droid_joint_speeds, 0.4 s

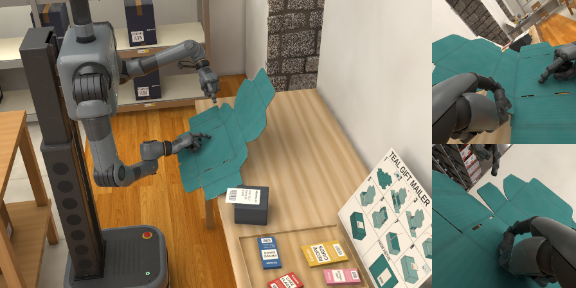R joints 2 19 -69 80 -91 -57 116, 421 54 776, 72 10 -69, 67 15 73, 0, tips 35 78 94, 30 111 121, 6 40 65, -13 38 59. L joints 0 32 7 110 81 -82 -56, 491 255 904, 11 -27 -96, -37 88 -30, 0, tips 35 -77 94, 29 -110 121, 6 -40 65, -13 -37 59. Torso joints 700. Base. Camera 320 -1680 2021, 8 81 -57, 99 -12 -3

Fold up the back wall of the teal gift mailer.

[0.00, 0.01, 0.00, -0.01, -0.02, -0.01, 0.02, 1.00, 0.000, 0.000, 0.000, 0.000, 0.000, 0.000, 0.000, 0.000, 0.000, 0.000, 0.000, 0.000, 0.09, -0.07, -0.15, -0.12, -0.10, 0.10, -0.02, 1.00, 0.000, 0.000, 0.000, 0.000, 0.000, 0.000, 0.000, 0.000, 0.000, 0.000, 0.000, 0.000, 0.000, 0.000, 0.000, 0.000]
